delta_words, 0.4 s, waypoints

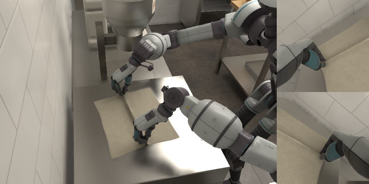R -74 882 978, -4 100 -2, -93 -5 -35, 0, tips 19 46 155, 26 62 155, 6 60 154. L 35 881 685, -3 100 -2, 93 4 36, 0, tips 20 -48 154, 26 -65 155, 6 -62 153. Camera 1917, 1 67 74, 100 -1 0

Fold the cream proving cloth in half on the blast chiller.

R left 30 up 60 near 30 tipnear 3 ccw 1 tipleft 7t505531488i503481492m500493497 L left 20 up 60 near 30 tipnear 3 ccw 1 tipleft 7 open 1t505472489i503522491m501506497
